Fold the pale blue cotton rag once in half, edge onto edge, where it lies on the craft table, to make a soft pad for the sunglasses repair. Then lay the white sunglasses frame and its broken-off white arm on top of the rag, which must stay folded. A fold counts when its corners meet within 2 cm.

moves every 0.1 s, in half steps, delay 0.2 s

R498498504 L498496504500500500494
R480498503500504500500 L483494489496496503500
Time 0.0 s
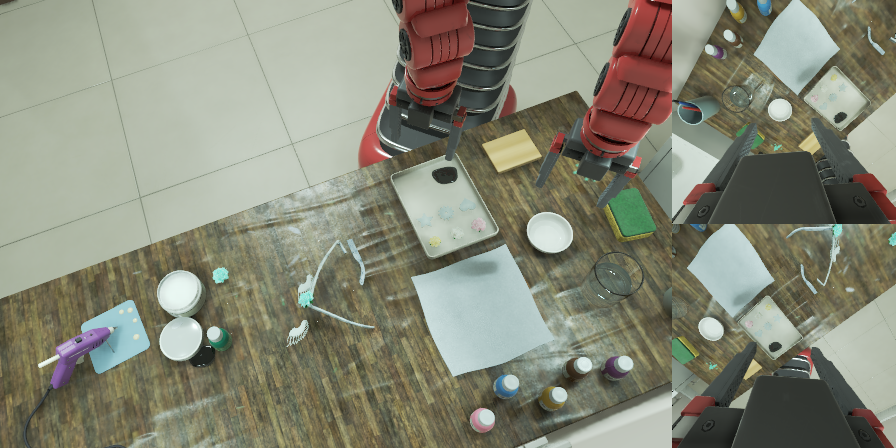C564 R524690372500600500409500542080e510618420 L578691349500600500409500541080e597622395

R452498502500510500500 L459490470493490505486
R416498502500516500500 L431488447487482509500
R386498503500522500500 L407486428483474511489
R367498506500526500500 L388492420481468515500
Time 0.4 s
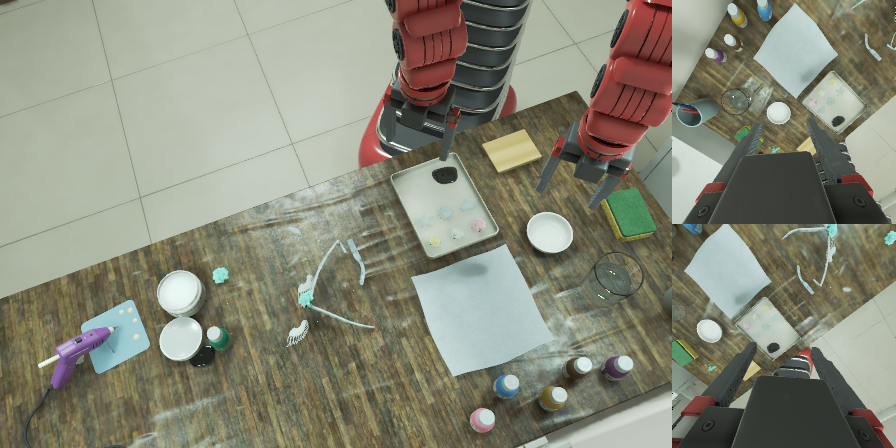C564 R520690372500600500410500544080e509618420 L575690346498600499408499539066e596622394

R360498510500528500500 L379500420481464515489
R358498515500528500500 L375514427480460512500
R358498519500526500500 L377528437481456511490
R358496527500526500500 L381542451481454506500
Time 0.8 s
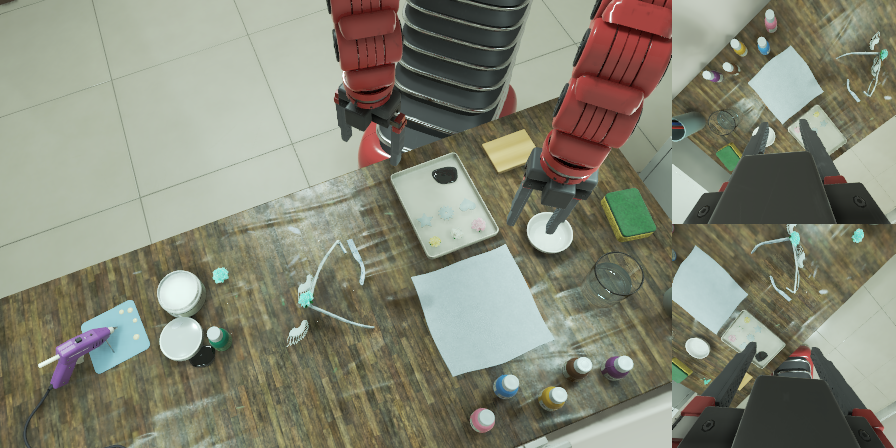C564 R498691372500600500418500557080e492619422 L556690332492599488402495521044e582621387

R358496531500528500500 L391554467481452502496
R360496536500528500500 L402558481479454496500
R362496542500528500500 L418560494479456492500
R364496547500528500500 L434552502474458489500
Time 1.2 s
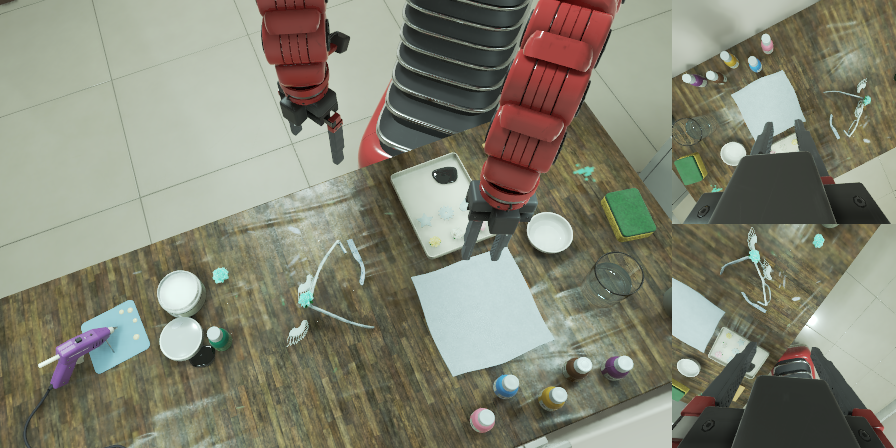C564 R476691376500600501427500569080e478620426 L539698325494597477400493497030e565622385

R366498551499528502500 L447542511471460485500
R368498556499528502500e416500540 L461528516470466485500
R370498562500528500500 L469512516471472485500
R374498566500528500500 L481504511479482489500
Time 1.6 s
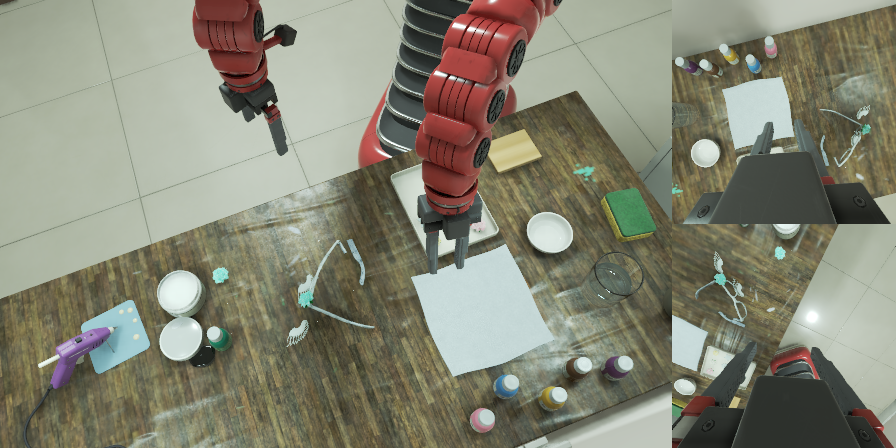C564 R455690383500600500438500579080e464621432 L529706326507593465403498476030e549623390

R377498570500528500500 L490498506
R389500569500526500500 L495500504493496496500
R404498561500522500500
R432498546500516500500 L501498503
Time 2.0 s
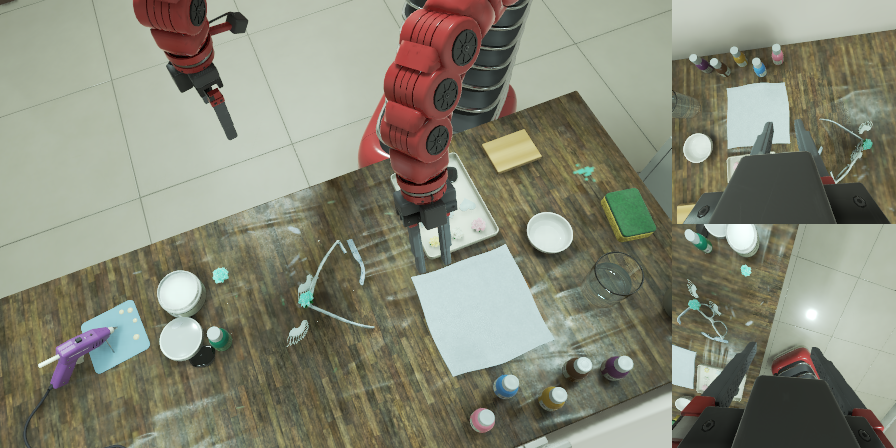C564 R435690393500600500451500587080e451622440 L526706327514589457405500468030e542623394

hold
R484498514
hold
Re499474493 Le539618507
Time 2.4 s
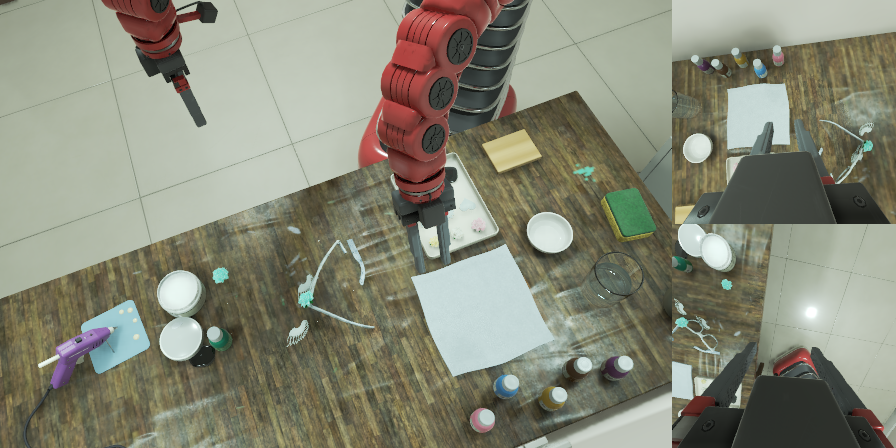C564 R426690399501600500457500590080e446623444 L526706327515589457405500468030e542623395

Re500474496 Le537618510
L504498505501498503500
hold
hold
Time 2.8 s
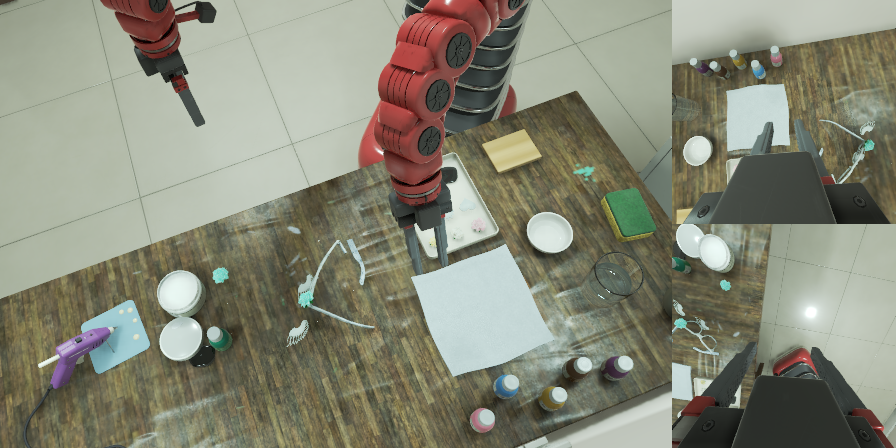C564 R426691399500600500457500590080e446621444 L525707326515589456405501470030e545634395

hold
L504496502
hold
hold
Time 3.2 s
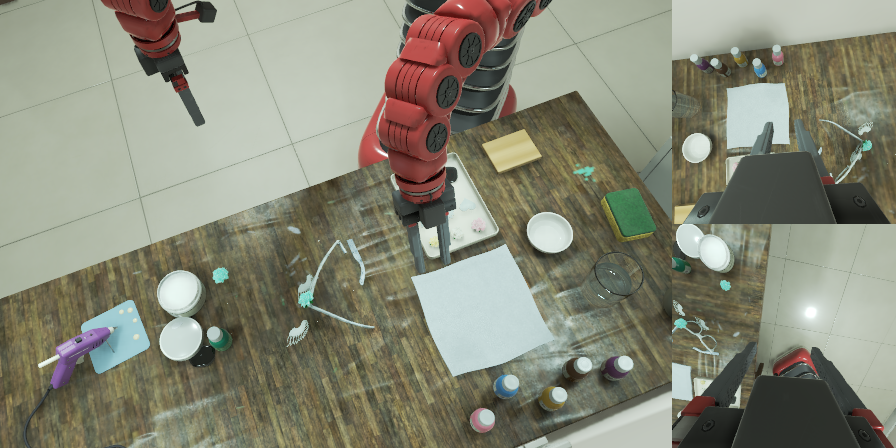C564 R426691399500600500457500590080e446620445 L526706327514589457405500468030e547638396

R503496504
R504494505 L504496505
hold
hold
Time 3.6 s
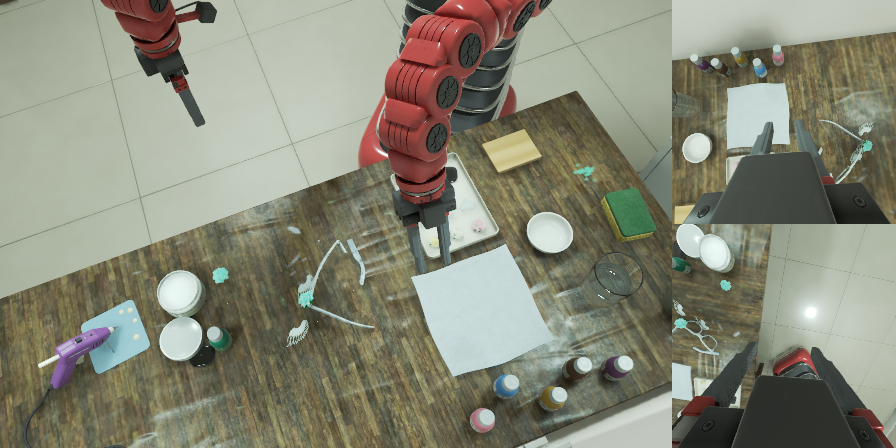C564 R426690399500600500457500590080e446620445 L526706327515589457405500468030e547638396

hold
L503498504
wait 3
R503504504 L501504503
R503518504e501520494 L501518503e495520497
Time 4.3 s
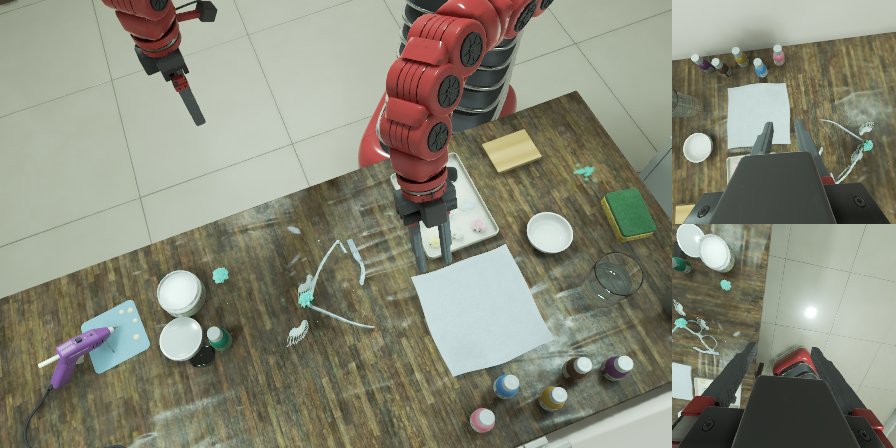C564 R426690399500600500457500590080e446620445 L527706327515589457405500468030e548638396

R503536504e501538494 L501536503e495538497
R501554503e501554494 L501554503e495554497
R502566501e501562494 L502568501e495564497
R502568501e501566494 L502570501e495566497
